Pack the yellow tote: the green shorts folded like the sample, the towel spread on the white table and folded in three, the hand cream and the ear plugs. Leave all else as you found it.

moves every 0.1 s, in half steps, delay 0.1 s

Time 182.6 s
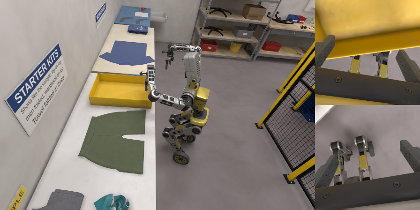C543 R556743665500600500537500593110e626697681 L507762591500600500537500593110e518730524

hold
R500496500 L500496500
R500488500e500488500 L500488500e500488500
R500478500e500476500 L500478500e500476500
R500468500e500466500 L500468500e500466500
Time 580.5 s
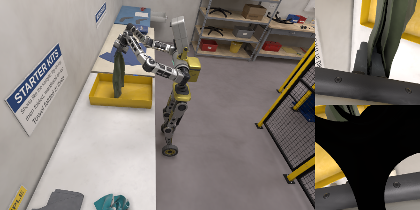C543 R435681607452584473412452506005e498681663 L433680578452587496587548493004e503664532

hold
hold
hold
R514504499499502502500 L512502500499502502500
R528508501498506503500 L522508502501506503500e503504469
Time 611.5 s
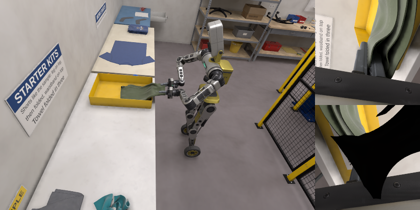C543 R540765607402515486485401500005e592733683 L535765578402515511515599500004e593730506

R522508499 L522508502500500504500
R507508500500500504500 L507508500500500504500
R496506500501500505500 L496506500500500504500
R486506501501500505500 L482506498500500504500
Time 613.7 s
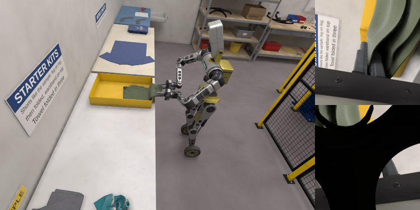C543 R532767607401507486493400500036e591734680 L527769579401507511507600500004e591731510

R512498503
R524498503
R533500504e506502506
R539500505e506502506
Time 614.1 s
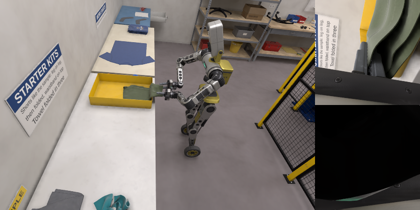C543 R537767608401507486493400500036e592734682 L527769579401507511507600500004e591731510

R539498505
R535500505
R528498503
R516498500
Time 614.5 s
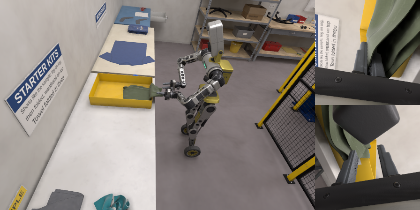C543 R544767609401507486493400500036e594735683 L527769579401507511507600500004e591731510

R504500500
hold
hold
R500500500
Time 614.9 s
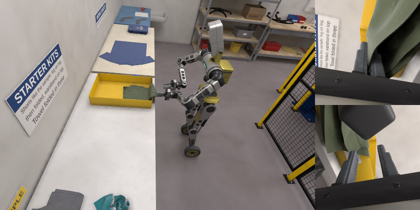C543 R545767609401507486493400500036e594736683 L527769579401507511507600500004e591731510

hold
hold
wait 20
R491512499501498503522
R482526498500494504540
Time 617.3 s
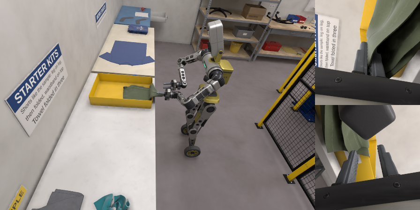C543 R544768609401506486493400500053e594736683 L527769579401507511507600500004e591731510

R473534498500492504527
R467532496501492505500
R462526493501492505500
R458518493501492503500e485494486
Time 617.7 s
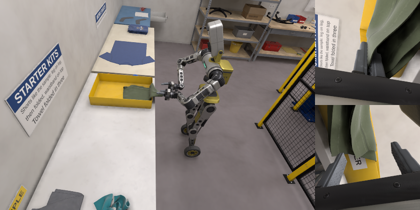C543 R537774608402502480498400500080e594736681 L527769579401507511507600500004e591731510

R455508493e483490485
R453504492500498500500e484492483
R454502491e485496482
R454502491500500500500e485496482
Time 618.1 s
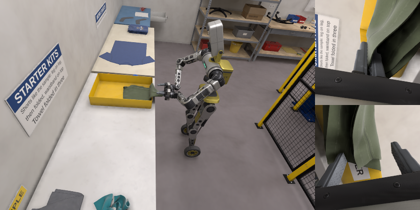C543 R527776606402502478499400500080e590735678 L527769579401507511507600500004e591731510

R457500490
R462498493500500500493
R480492495
R494484499500500500491
